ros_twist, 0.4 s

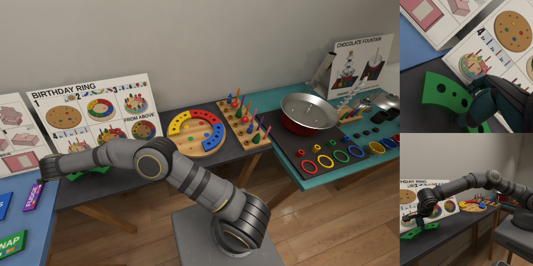R 451 462 15, 0 0 -100, 100 -2 0, 44, tips 13 9 104, 18 65 105, 3 66 105. Base. Camera 12 135 616, 60 -20 -78, -32 -95 0

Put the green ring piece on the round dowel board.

twist: {linear: {x: -0.007, y: -0.006, z: 0.077}, angular: {x: 0.00, y: 0.00, z: 0.01}}
gripper: {position: 0.029}
thumb: {thumb_x: 0.000, thumb_y: 0.000, thumb_z: 0.000}
index: {index_x: 0.000, index_y: 0.000, index_z: 0.000}
middle: {middle_x: 0.000, middle_y: 0.000, middle_z: 0.000}
cmd_vel: {linear: {x: 0.000, y: 0.000}, angular: {z: 0.000}}
